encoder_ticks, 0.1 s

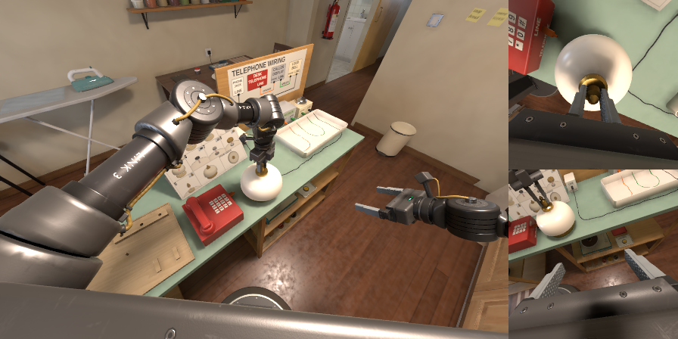R joints 93 87 -117 131 -20 -13 -99, 452 -352 228, 60 47 -64, 61 -79 0, 110. L joints 96 -12 -127 50 -62 28 35, 621 12 162, 0 0 -100, 84 -54 0, 24. Torso joints 814. Base. Head 5 49. Camera 127 5 707, 66 5 -75, 8 -100 0
3102,3038,722,3539,1821,1905,919,110,3140,1911,599,2620,1343,2369,2443,24,814,0,0,2048,2099,2603

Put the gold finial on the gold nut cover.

3102,3037,722,3539,1822,1905,919,110,3140,1909,590,2617,1351,2376,2083,20,814,0,0,2048,2100,2603
